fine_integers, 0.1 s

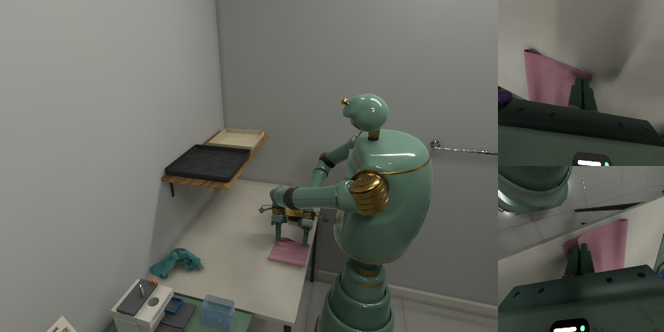R 278 -34 25, 0 50 -86, -3 86 50, 3. L 411 -40 30, -8 33 -94, 2 -94 -33, 2. Base. Camera 109 1150 1010, 31 -85 -43, -94 -33 -3
27810,-3375,2486,-491,30291,8156,302,41084,-3960,3045,-28046,-441,1078,173,0,0,0

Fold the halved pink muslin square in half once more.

27808,-3108,2548,-493,30290,8169,1802,41081,-3693,3101,-28037,-445,1063,1673,-1,-18,-1
